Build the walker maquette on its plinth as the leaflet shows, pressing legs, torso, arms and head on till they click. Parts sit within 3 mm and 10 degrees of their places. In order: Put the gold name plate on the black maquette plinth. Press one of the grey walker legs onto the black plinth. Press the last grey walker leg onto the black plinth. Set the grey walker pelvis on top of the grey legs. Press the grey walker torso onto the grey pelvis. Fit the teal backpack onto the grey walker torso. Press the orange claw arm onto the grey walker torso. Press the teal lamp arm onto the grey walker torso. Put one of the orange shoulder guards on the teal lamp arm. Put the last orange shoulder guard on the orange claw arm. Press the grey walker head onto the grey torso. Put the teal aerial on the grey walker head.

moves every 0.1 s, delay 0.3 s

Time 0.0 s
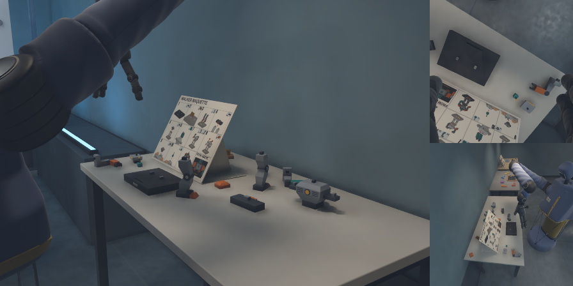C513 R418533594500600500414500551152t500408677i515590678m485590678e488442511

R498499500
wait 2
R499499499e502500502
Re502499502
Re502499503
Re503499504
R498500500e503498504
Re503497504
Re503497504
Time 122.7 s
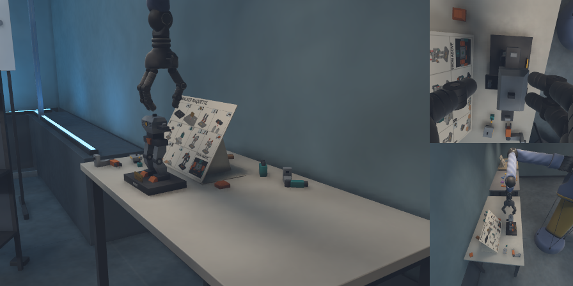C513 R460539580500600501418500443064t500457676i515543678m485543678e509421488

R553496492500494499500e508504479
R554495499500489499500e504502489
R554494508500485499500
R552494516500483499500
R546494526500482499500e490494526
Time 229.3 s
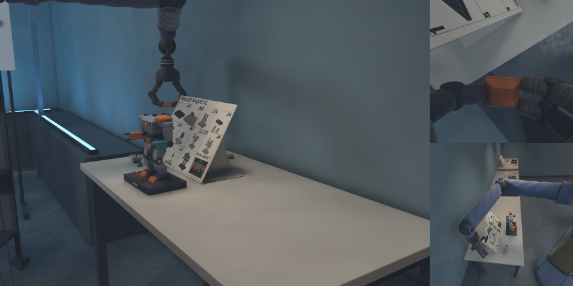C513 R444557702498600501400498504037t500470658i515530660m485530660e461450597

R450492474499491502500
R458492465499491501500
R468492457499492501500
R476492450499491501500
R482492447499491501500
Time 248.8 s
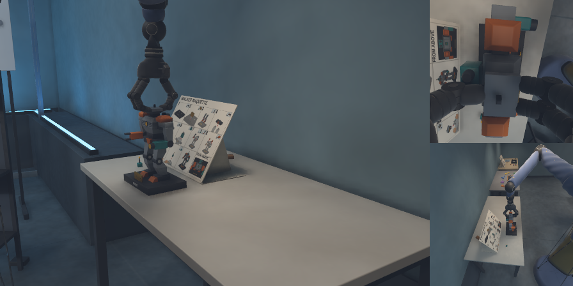C513 R449547584496600498418496442034t500471658i515528659m485527660e435413490

R499497500e500504497
R498496500
R498496500
hold
hold
hold
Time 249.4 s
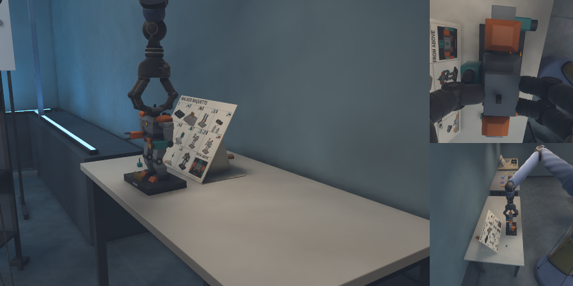C513 R449547584496600498418496442034t500471658i515528660m485527660e435414490

hold
R499500500
R499502500t500512495i500490496m500489496
R499501500t500504499i500496499m500496499
Rt500499500i500501500m500501500
Rt500498500i500502500m500502500
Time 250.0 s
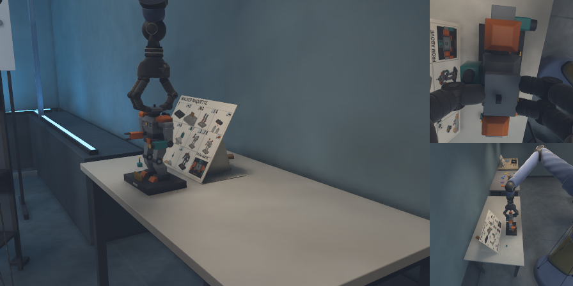C513 R449547584496600498418496442034t500471658i515528660m485527660e435414490

Rt500497500i500503500m500503500
Rt500496500i500504500m500504500
Rt500493502i500507502m500507502
Rt500495502i500505502
Ri500503501m500503501
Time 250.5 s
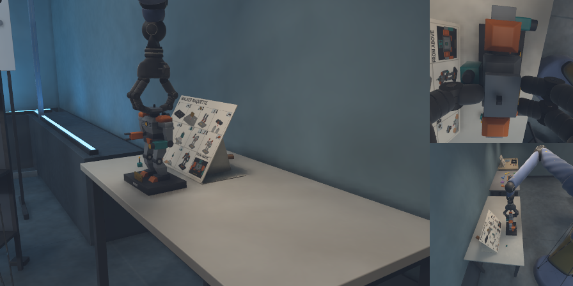C513 R449548584496600498418496442040t500468658i515531660m485530660e435414490

hold
hold
hold
R499487501t500501500
R498476503t500505498i500496498m500496498
R492475510t500506498i500495498m500495498
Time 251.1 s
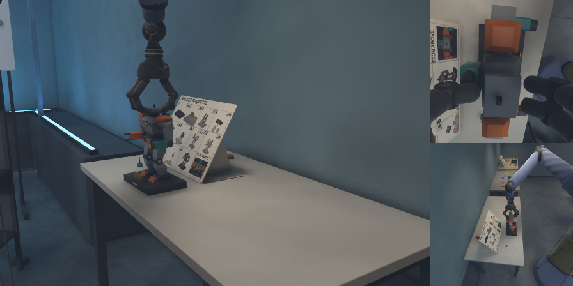C513 R449548584496600498418496442051t500463660i515536662m485535662e435414490

R485483520500501500500i500495499e508487517
R477496532500502501500i500495500m500495500e518493529
R471507541500502501500t500503500i500499500m500499500e526509536
R469514545500502500500t500507498i500497499m500497499e530522541
R468516542500503500500t500502500i500499500m500499500e529525543
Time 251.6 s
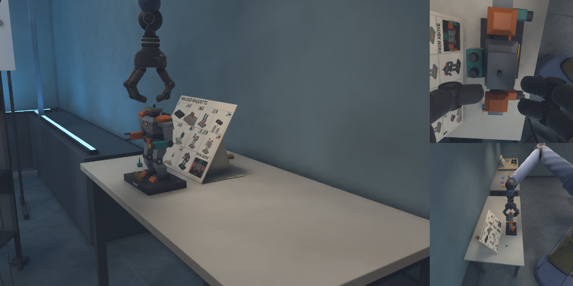C513 R445539589497600498418496443041t500468658i515531660m485531660e435410492

R467516541500503500500t500504499i500495499m500495499e527526544
R468516540500502500500t500498501i500499501m500499501e525527547
R470520539500502500500t500501500i500498500m500498500e524530547
R475525540501503500500t500498501i500501501m500501501
R483533538
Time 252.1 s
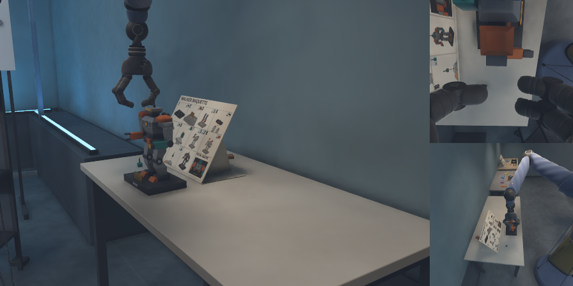C513 R430546610496600498415496447033t500472658i515528660m485528659e450419514

R490541533500502500500
R497544527500503499500
R501547521500503499500
R506548517501503499500
R509547513
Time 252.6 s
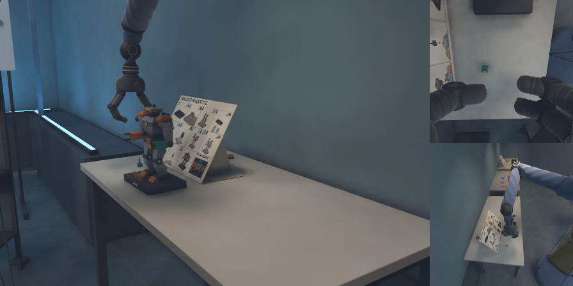C513 R419565632496600497413495451034t500471659i515527660m485527660e461436541

R509541509501502499500
R509533507501502499500
R507524504
R505515501501501500500
R501506499
